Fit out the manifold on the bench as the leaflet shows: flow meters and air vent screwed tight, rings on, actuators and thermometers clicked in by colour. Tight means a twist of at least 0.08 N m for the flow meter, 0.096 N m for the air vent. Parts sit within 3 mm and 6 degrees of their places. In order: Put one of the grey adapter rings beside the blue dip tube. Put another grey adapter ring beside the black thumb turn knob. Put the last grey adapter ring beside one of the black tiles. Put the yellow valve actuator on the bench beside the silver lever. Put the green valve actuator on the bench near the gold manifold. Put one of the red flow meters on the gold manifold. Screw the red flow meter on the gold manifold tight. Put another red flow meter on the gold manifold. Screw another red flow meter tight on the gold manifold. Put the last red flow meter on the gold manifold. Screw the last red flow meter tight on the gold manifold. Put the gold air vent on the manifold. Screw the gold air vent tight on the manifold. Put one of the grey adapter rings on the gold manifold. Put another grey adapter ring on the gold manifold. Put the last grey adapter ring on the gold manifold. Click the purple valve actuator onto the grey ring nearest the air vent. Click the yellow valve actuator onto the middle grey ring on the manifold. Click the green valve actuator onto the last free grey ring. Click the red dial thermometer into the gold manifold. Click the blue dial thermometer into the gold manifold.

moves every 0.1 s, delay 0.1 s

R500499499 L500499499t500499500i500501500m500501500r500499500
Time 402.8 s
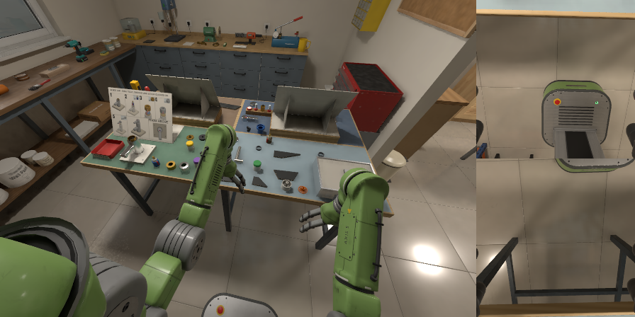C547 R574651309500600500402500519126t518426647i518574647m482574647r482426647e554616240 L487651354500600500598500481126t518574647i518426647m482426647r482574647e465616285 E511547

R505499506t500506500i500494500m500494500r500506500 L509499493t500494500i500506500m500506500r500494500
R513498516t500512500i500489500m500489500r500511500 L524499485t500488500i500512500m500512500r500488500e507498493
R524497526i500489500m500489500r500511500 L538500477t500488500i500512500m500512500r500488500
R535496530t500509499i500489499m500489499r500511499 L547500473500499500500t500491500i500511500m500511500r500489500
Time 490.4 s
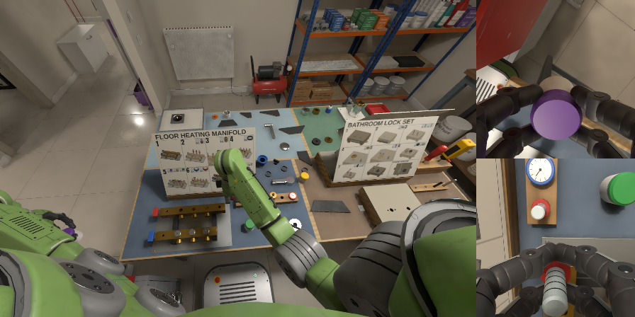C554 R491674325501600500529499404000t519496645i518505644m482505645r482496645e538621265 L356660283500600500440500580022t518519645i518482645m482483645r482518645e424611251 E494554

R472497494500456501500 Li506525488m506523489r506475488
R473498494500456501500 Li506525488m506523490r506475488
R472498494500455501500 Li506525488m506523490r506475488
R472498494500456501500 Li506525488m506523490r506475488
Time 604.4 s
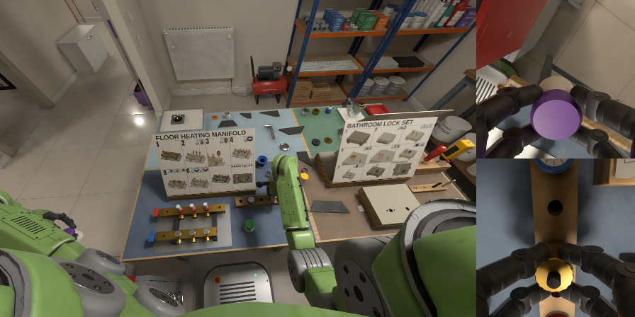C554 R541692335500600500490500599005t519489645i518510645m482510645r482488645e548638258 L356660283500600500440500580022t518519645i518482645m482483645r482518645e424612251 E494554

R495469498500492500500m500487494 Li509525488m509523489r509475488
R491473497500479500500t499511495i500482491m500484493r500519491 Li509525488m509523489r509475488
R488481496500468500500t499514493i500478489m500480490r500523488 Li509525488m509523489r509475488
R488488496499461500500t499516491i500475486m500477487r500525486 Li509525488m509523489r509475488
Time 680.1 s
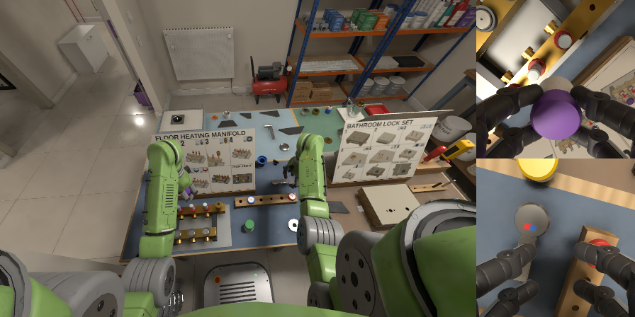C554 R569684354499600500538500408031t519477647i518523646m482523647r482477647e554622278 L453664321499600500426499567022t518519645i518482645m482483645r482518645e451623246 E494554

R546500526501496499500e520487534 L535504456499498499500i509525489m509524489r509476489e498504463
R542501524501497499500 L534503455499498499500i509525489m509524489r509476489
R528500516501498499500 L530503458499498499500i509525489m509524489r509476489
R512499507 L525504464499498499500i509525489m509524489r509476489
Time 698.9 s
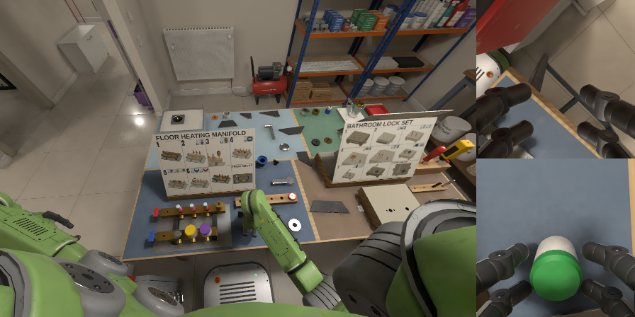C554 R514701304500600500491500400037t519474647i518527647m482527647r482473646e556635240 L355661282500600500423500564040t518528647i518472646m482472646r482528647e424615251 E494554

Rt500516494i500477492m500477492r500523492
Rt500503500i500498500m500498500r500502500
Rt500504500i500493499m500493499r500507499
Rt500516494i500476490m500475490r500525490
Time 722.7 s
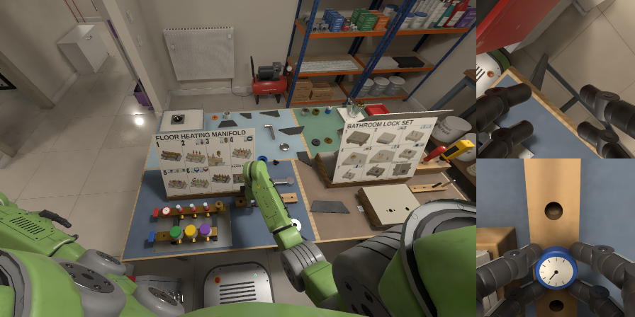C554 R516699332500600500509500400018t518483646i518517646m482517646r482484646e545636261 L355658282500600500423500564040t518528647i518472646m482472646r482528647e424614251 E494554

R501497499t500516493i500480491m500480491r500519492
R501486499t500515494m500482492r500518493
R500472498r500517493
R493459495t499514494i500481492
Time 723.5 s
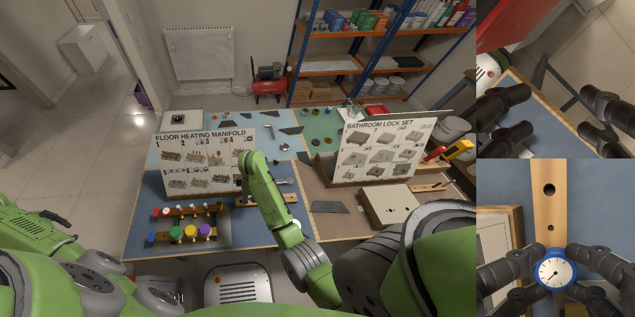C554 R508677329500600501509501400015t519485646i518515645m482515645r482486645e543629261 L355658282500600500423500564040t518528647i518472646m482472646r482528647e424614251 E494554

R455475479t499518491i500475488m500477489r500523489
R452482478m500478489
R451488477
R450493476
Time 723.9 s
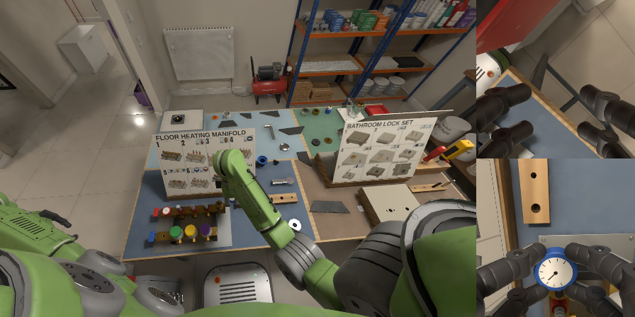C554 R489668320501600501509501400014t519485645i518515645m482515645r482486645e536626264 L355658282500600500423500564040t518528647i518472646m482472646r482528647e424614251 E494554

R450497475
R450498475
R450499476
R450499476
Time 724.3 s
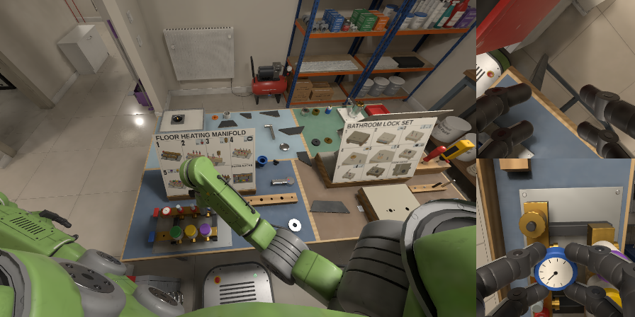C554 R469667310501600500509500400014t519485645i518515645m482515645r482486645e526625266 L356658282500600500423500564040t518528647i518472646m482472646r482528647e424614251 E494554

R450500476i501475488m501477489r501523489
R450501476
R450501476
R450502476
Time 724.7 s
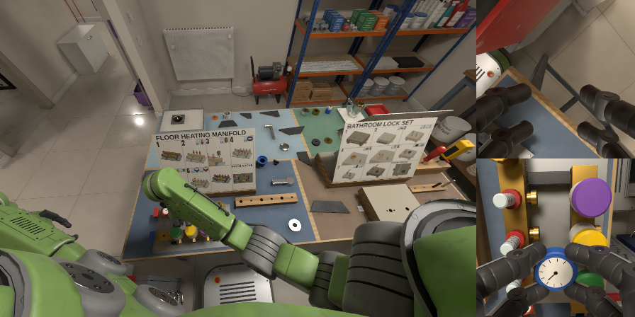C554 R448668301502600500509500400014t519485645i518515645m482515645r482486645e512623267 L356658282500600500423500564040t518528647i518472646m482472646r482528647e424614251 E494554

R451503476
R457503479
R466502483i501475488m501477489r501523489
R481501490t498517492i501475488m501477489r501523489
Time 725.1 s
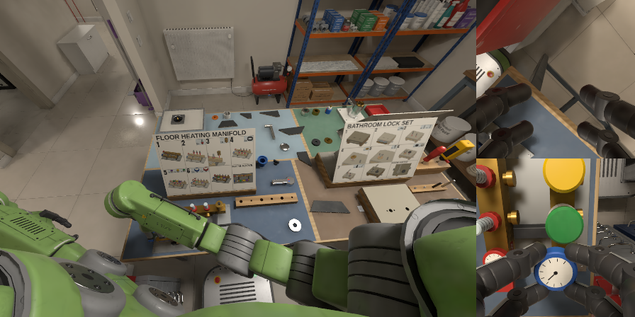C554 R429669292502600500509500400014t520486645i518515645m482514645r482486645e499619266 L356659282500600500423500564040t518528647i518472646m482472646r482528647e425614251 E494554

R494500496i501475488m501477489r501523489
R501499500t498515493i502478490m502481491r502519491
Rt498511495i502483493m502486494r502514494
Ri502483493m502486494r502514494
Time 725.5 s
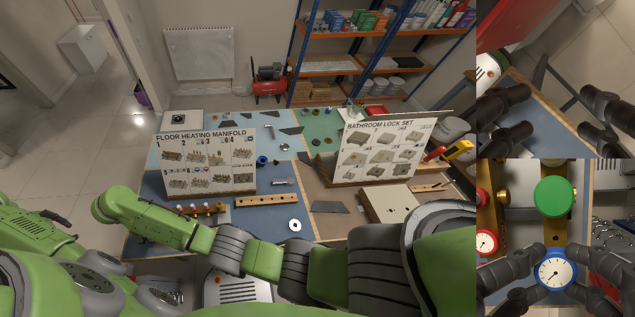C554 R426669290501600500509500400014t519485645i518515645m482515645r482486645e498619266 L356658282500600500423500564040t518528647i518472646m482472646r482528647e425614251 E494554

Ri502483493m502485494r502515494
R500506499500498500500t499513494i502481492m502484493r502516493
R500516499500494500500t499514494i502481492m502483493r502517493
R501525499500491501500i502480492m502483493r502517493
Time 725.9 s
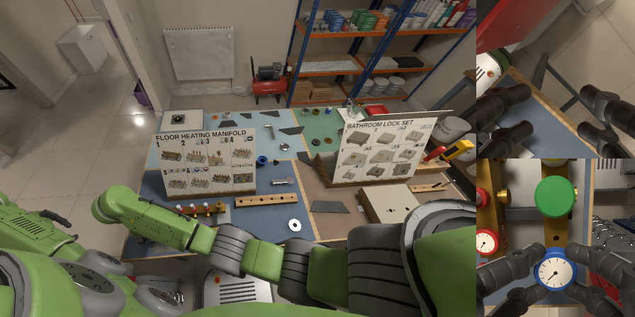C554 R425671290501600500511500401015t519485645i518515645m482515645r482486645e498619266 L356658282500600500423500564040t518528647i518472646m482472646r482528647e425614251 E494554

R502528499500491501500t498515494i502479491m502481492r502519492
R502525499500494501500t498517492i502476488m502478490r502522490
R501519499500497501500t498519491i502473486m502476488r502524488
R501515500i502473486m502475488r502525488
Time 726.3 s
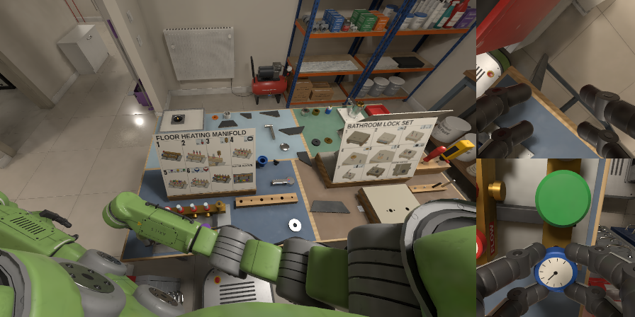C554 R425682290500600500522500402014t519485645i518515645m482515645r482486645e499622266 L356658282500600500423500564040t518528647i518472646m482472646r482528647e425614251 E494554

R501512500t499517492i502477489m502479490r502521490
R501511499t498512495i502482493m502485494r502515494
R501511499i502482493m502485494r502514494
R501512499t498514494i502480491m502482492r502517493
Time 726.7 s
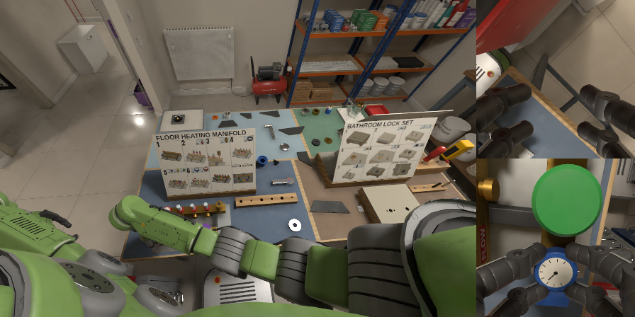C554 R425687290500600500522500402015t519485645i518515645m482515645r482486645e498623266 L356658282500600500423500564040t518528647i518472646m482472646r482528647e424614251 E494554

R501512499t498516492i502477489m502480490r502520491
R501511499t499518491i502474487m502477489r502522489
Ri502475487m502477489r502522489
Rt498519491i502473486m502476488r502524488
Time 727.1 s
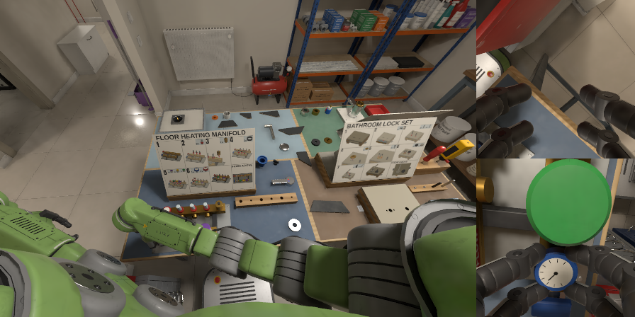C554 R425690290500600500522500402014t519486645i518516645m482515645r482486645e498624266 L356658282499600500423500564040t518528647i518472646m482472646r482528647e424614251 E494554

Rt498520490i502471485m502474486r502526487
Ri502470485m502473486r502527487
R500500500t498521490i502470484m502473486r502527486 L500497500
Ri502470484m502473486r503527486
Ri503470484m503473486r503527486
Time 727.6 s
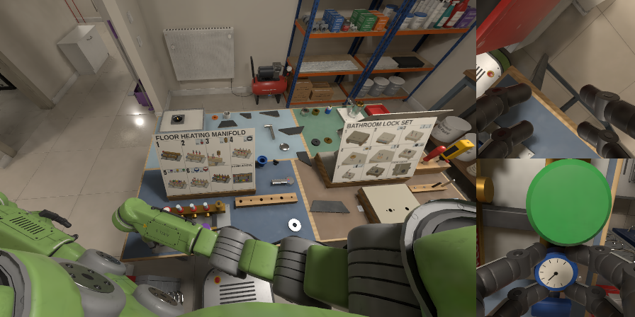C554 R425690290500600500522500402014t519486645i518516645m482515645r482487645e498624266 L355658282500600500423500564040t518528647i518472646m482472646r482528647e424613251 E494554

Ri503470484m503472485r503527486
R501499499i503470484m503472485r503527486 L501497499
Ri503470484m503472485r503527486 L501497499
Ri503470484m503472485r503527486
Ri503470484m503472485r503527486
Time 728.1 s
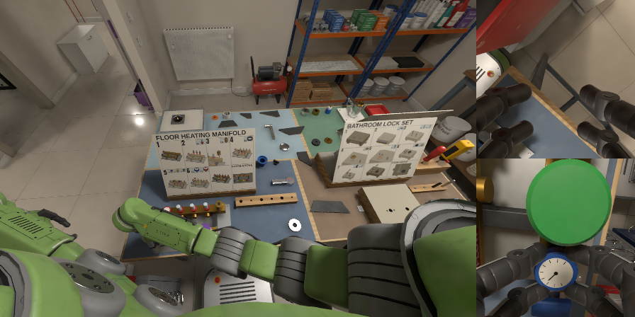C554 R425690290500600500522500402014t519486645i518516645m482515645r482486645e499624266 L356657282500600500423500564040t518528647i518472646m482472646r482528647e424613251 E494554

R501499499i503470484m503472485r503527486 L502497499
Ri503470484m503472485r503527486
Ri503470484m503472485r503527486 L501498499
Ri503470484m503472485r503527486
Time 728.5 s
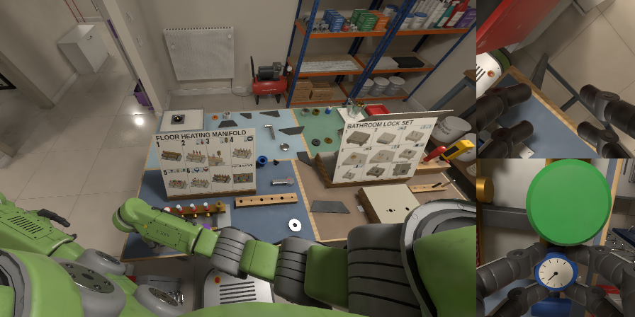C554 R425690290500600500522500402014t519486645i518516645m482514645r482486645e499624266 L356657282500600500423500564040t518528647i518472646m482472646r482528647e424613251 E494554

Rt499517492i503475488m503477489r503522489
Rt499507498i501490497m501491497r501509497
Rt500499500i500501500m500501500r500499500
Rt500499500
Rt500498500i500502500m500502500r500498500
Rt500498500i500502500m500502500r500498500
Rt499495500i500505500m500505500r500494500
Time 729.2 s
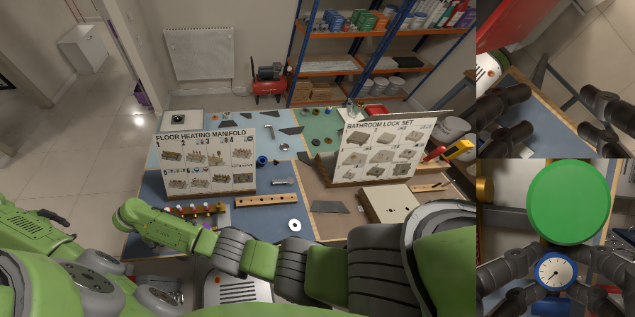C554 R425690290500600500522500403019t520483645i518518645m482517645r482484645e499624266 L356657282500600500423500564040t518528647i518472646m482472646r482528647e424613251 E494554

Rt499493501i500506501m500507501r500492501
Ri500507501r500492501
Ri500504501r500496501
R502498499i500501501
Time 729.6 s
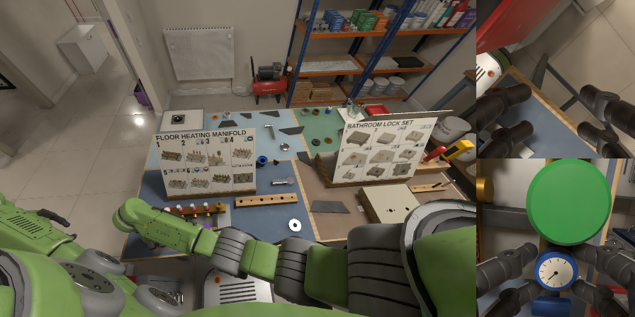C554 R425690290500600500522500402032t519476646i518524646m482523646r482476646e499624266 L356657282500600500423500564040t518528647i518472646m482472646r482528647e424613251 E494554

R502487499
R502475500i500499500
R510463503
R522457507
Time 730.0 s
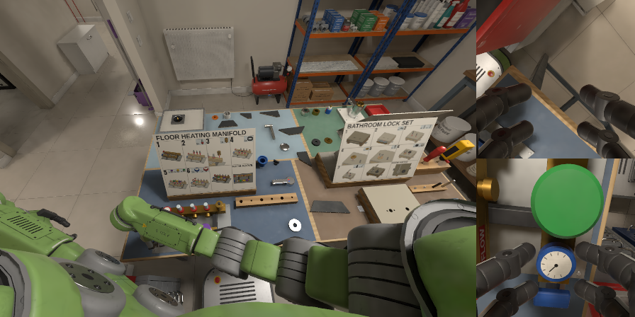C554 R426683290499600500522500402033t519476646i518524647m482524646r482476646e500623266 L356657282500600500423500564040t518528647i518472646m482472646r482528647e425613251 E494554

R536464511
R548477515
R556489518
R557494519
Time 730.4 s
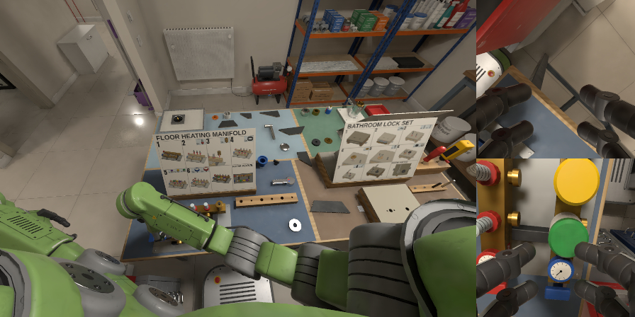C554 R441670296498600500522500402032t519476646i518524647m482524646r482476646e514626266 L356657282500600500423500564040t518528647i518472646m482472646r482528647e424613251 E494554

R557496519
R557497518
R557497518
R558497519
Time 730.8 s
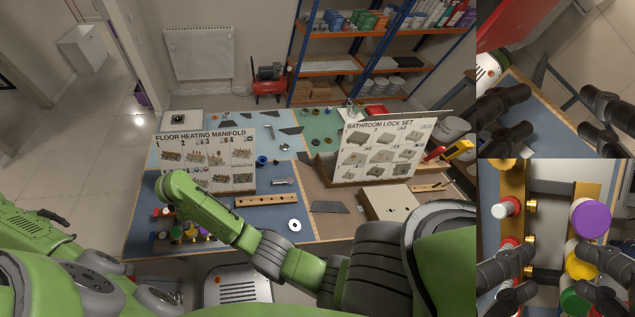C554 R464669304498600500522500402032t519476646i518524647m482524646r482476646e529628263 L356657282500600500423500564040t518528647i518472646m482472646r482528647e424613251 E494554

R558496519500500498500
R558496519
R557496519
R558496519
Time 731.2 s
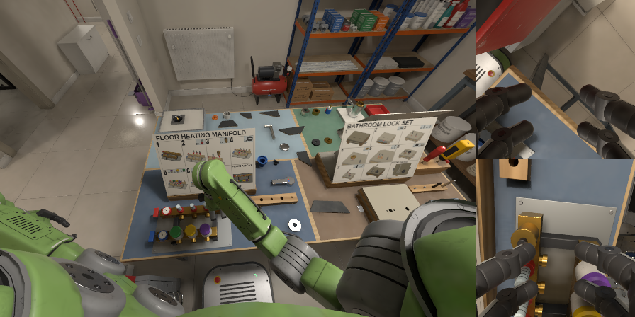C554 R487667312499600500522500402032t519476646i518524647m482524646r482476646e540627260 L356657282500600500423500564040t518528647i518472646m482472646r482528647e424613251 E494554

R558497519
R558497519
R558496518
R557496518
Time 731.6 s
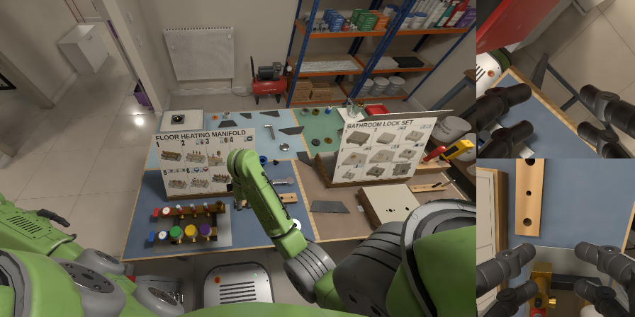C554 R509665321499600500522500402032t519476646i518524647m482524646r482476646e546625256 L355657282500600500423500564040t518528647i518472646m482472646r482528647e424613251 E494554

R553497517
R547497515
R531498509
hold
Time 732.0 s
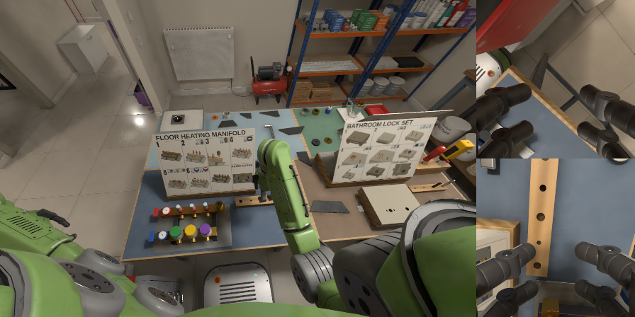C554 R529664328499600500522500402032t519476646i518524647m482524646r482476646e548622256 L355657282500600500423500564040t518528647i518472646m482472646r482528647e423613251 E494554

hold
hold
hold
hold
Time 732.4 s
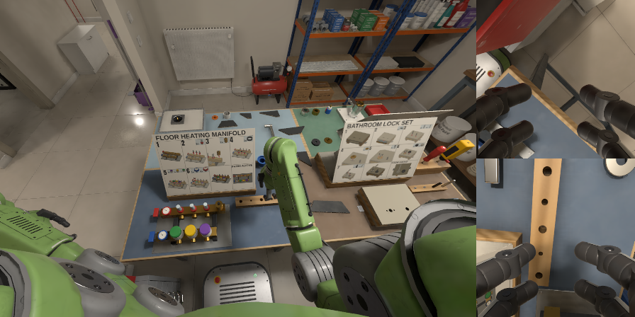C554 R531664328500600500522500402032t519476646i518524647m482524646r482476646e548622256 L355657282500600500423500564040t518528647i518472646m482472646r482528647e424613251 E494554

hold
hold
hold
hold
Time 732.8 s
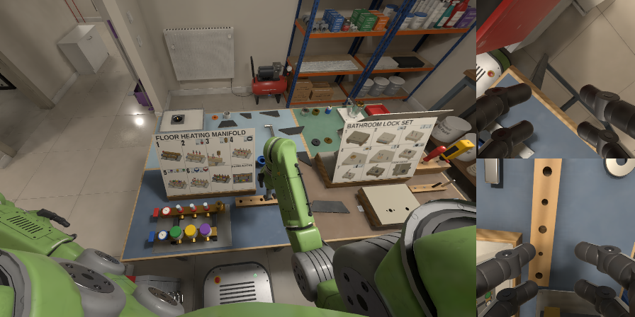C554 R530664328500600500522500402032t519476646i518524647m482524646r482476646e548622256 L355657282500600500423500564040t518528647i518472646m482472646r482528647e424613251 E494554

hold
hold
hold
hold
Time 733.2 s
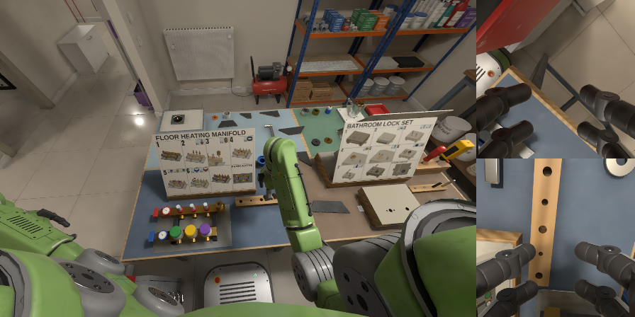C554 R530664328500600500522500402032t519476646i518524647m482524646r482476646e548622256 L355657282500600500423500564040t518528647i518472646m482472646r482528647e424613251 E494554

done
